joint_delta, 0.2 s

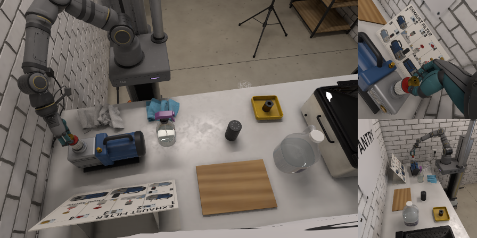R joints 85 42 64 99 -17 34 -39, 491 -216 229, -1 0 -100, 97 23 -1, 21, tips 12 23 104, 18 57 105, 3 55 105. Torso joints 594. Base. Camera 882 142 923, -51 6 -86, 14 99 -2

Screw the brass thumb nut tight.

R414359378576517379740485t502511497i499493498m500496498 B500500500
